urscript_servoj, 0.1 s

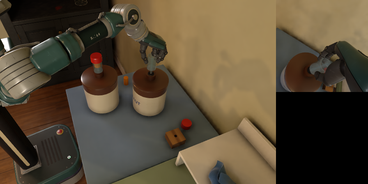R joints -16 135 25 86 116 -62 29, 564 -338 1021, 0 0 -100, 98 -18 0, 28, tips 15 25 124, 24 67 125, 6 69 125, -10 43 56, -22 42 51. Torso joints 445. Camera 201 -848 1491, 35 59 -72, 87 -50 1
servoj([-0.2821, 2.3590, 0.4438, 1.5063, 2.0201, -1.0743, 0.5056])
rq_move(179)
set_thumb([0.015, 0.025, 0.124])
set_index([0.024, 0.067, 0.125])
set_middle([0.006, 0.069, 0.125])
set_ring([-0.010, 0.043, 0.056])
set_little([-0.022, 0.042, 0.051])
set_torso([0.445])

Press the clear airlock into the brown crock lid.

servoj([-0.2855, 2.3538, 0.4382, 1.5192, 2.0107, -1.0614, 0.5143])
rq_move(219)
set_thumb([0.017, 0.047, 0.118])
set_index([0.023, 0.057, 0.122])
set_middle([0.006, 0.057, 0.121])
set_little([-0.021, 0.042, 0.051])
